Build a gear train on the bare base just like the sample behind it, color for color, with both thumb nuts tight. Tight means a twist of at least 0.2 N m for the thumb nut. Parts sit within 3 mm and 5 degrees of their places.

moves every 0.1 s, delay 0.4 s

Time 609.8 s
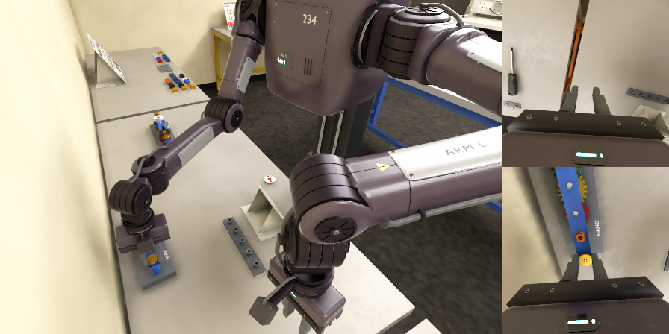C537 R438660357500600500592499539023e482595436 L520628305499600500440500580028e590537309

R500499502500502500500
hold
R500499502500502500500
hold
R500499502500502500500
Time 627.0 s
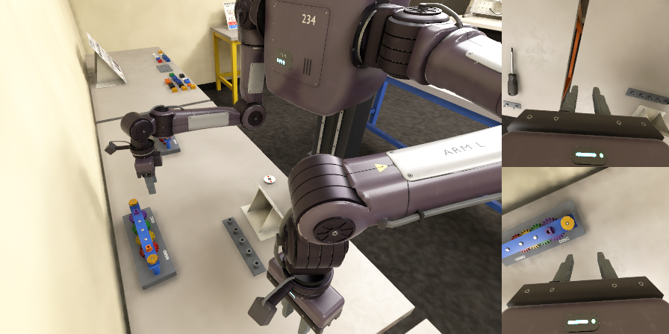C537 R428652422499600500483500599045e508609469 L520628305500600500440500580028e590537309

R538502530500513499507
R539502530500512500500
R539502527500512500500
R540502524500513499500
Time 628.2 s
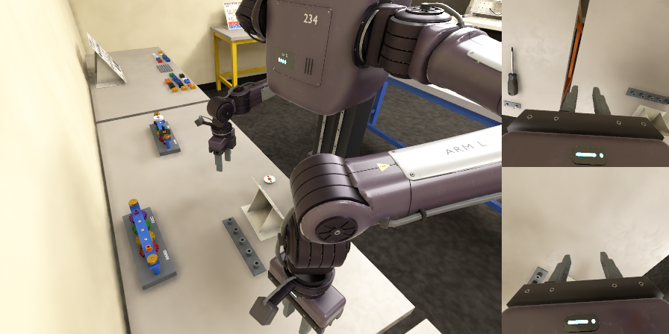C537 R480655452499600500540500592056e552584506 L520628305499600500440500580028e590537309

R542506506500511500500e435501518
R539507508500510500500e451509504
R534509509500510500500e478511496
R525513506500507500500e500508496
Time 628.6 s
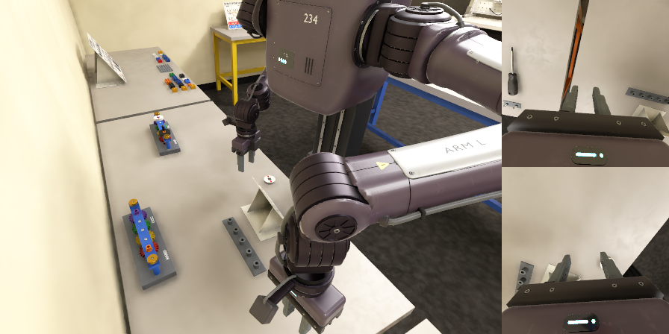C537 R500658455500600500556500583056e532571533 L520628305500600500440500580028e590537309

R515516503500503499500
R507515502
R502511501500501500500
R500506500
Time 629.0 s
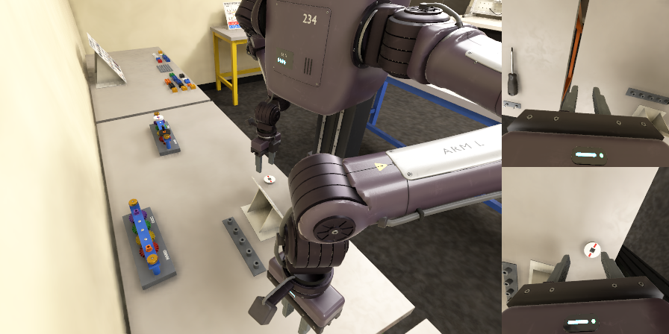C537 R518662458499600500570501571059e512574536 L520629305500600500440500580028e590537309

R500502500
hold
hold
hold
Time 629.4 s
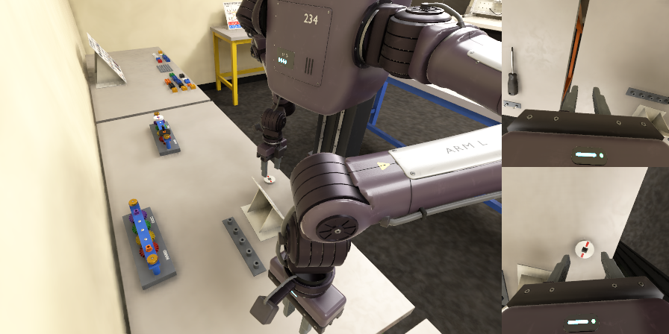C537 R521668458500600500572500569059e516574535 L520628305499600500440500580028e590537309

hold
hold
hold
hold
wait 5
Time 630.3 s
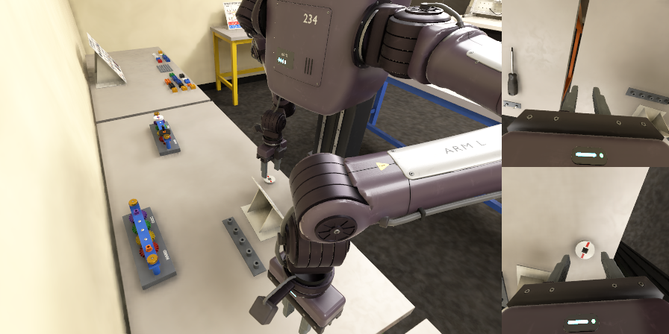C537 R520668458500600500572500569059e516574535 L520628305499600500440500580028e590537309

hold
R500504501
R500509501
R500511502
R499512502
R499512502
R499511501500500500496
R500509501
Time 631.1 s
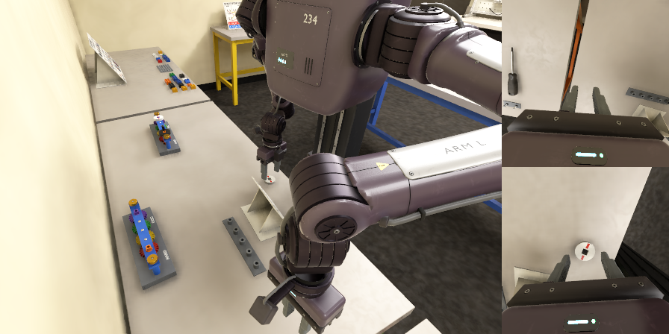C537 R520671458500600500572500570059e518574535 L520628305500600500440500580028e590537309

R500506501500500500493
R500503501
R500502501
hold
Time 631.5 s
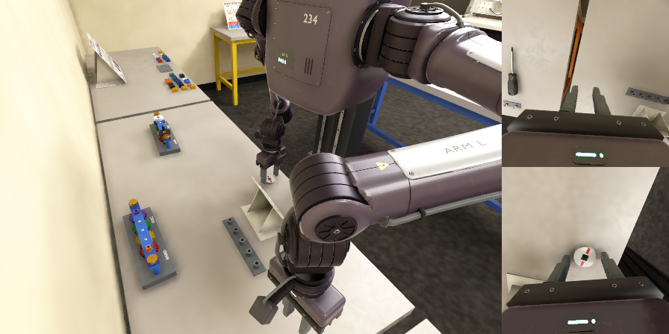C537 R520676459500600500572500569059e520575534 L520628305499600500440500580028e590537309

hold
R500500501499500500460
R500500501499500500460
R500500501500500500490
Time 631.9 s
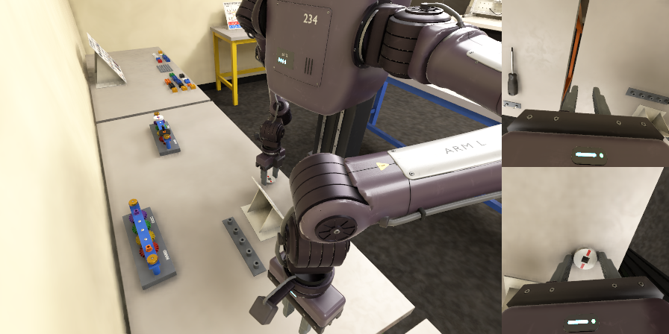C537 R520678459500600501572500570052e520576533 L520628305499600500440500580028e590537309

R500500501500500500490
R501500500500500500490
hold
R500500501
hold
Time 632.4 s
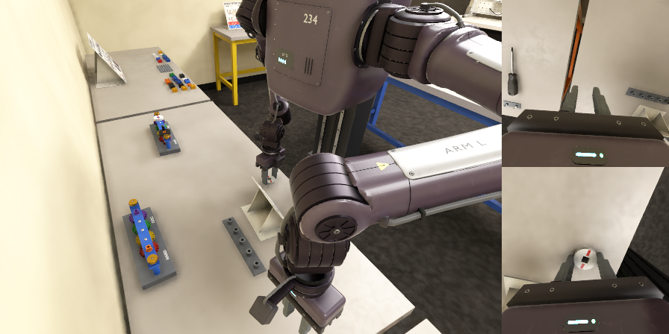C537 R520678459500600500572500570043e521575534 L520628305499600500440500580028e590537309

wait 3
R500495501
R501489501
R501483501e489496504
R500478501
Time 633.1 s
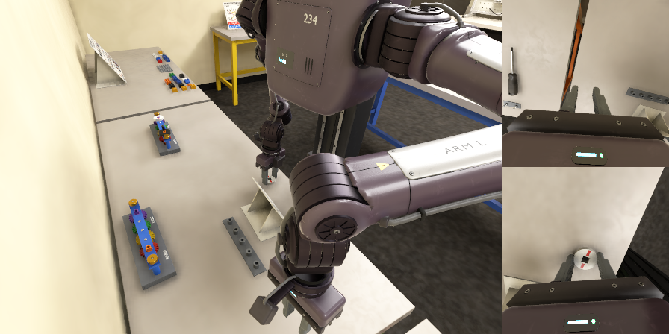C537 R520678459500600500572500570043e521576534 L520628305499600500440500580028e590537309

R498473501
R495471500
R482474496500499500500
R470479493500498500500
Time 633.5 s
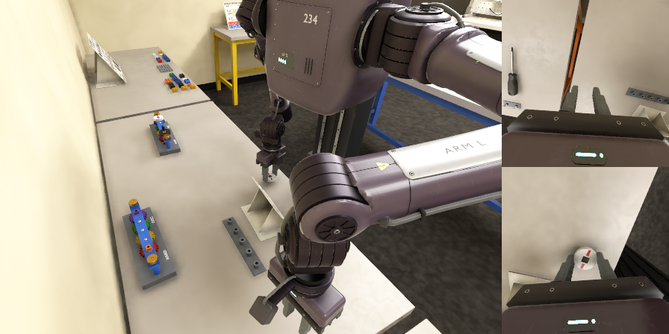C537 R520672459500600500572500570043e517574535 L520628305499600500440500580028e590537309

R464486491
R460492490500499500500
R459494491500498501500
R458493492500498501500
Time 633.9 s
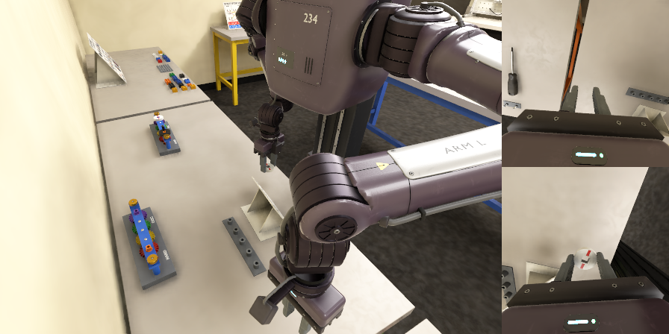C537 R514660457500600500571500570043e513571537 L520628305500600500440500580028e590537309

R457493491
R457494490500499500500
R456494488500498500500
R458495487500498500500
